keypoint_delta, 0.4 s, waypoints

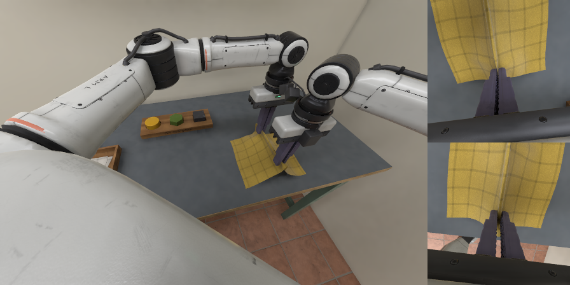R 205 377 246, 0 100 0, 98 0 21, 7. L 173 375 379, 0 100 0, -98 0 -22, 2. Base. Camera 445, 0 76 65, 100 0 0

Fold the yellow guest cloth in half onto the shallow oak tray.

R499450500506500501498500499 L499450500506500501498500499 B500500500
